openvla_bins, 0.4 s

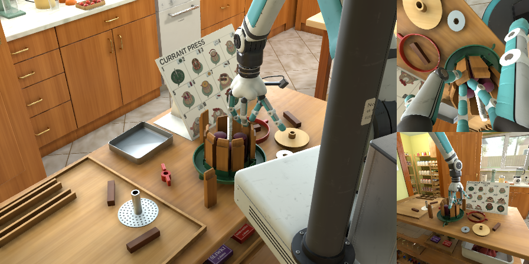R 146 -39 1271, 3 83 56, -83 33 -45, 19, tips 0 -17 147, 111 -36 131, 10 15 147, -11 15 147, -109 -35 132. Base. Camera 847, -3 -83 -56

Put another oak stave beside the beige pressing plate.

128 133 131 128 128 128 0 128 134 127 128 128 128 125 124 128 131 124 127 128 128 128 128 128 128
